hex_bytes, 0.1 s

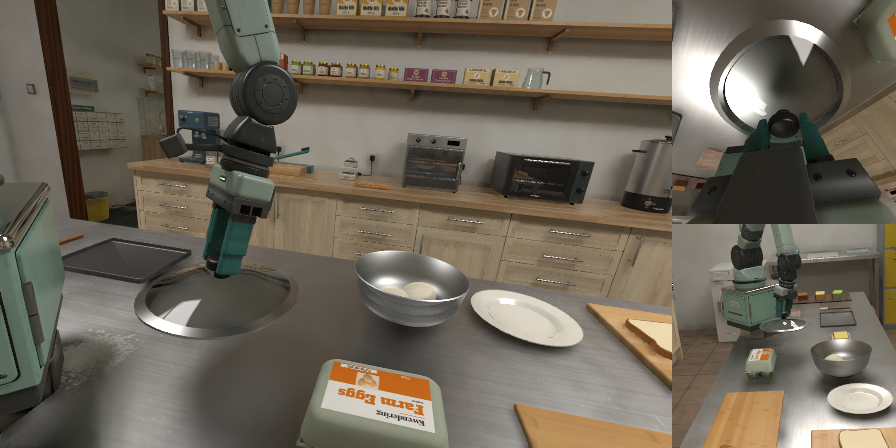R -143 187 414, -21 96 -16, 63 0 -78, 43. Camera 353, 2 29 96, 100 -8 0

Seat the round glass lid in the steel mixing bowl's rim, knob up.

90D84E7837C8809748A46
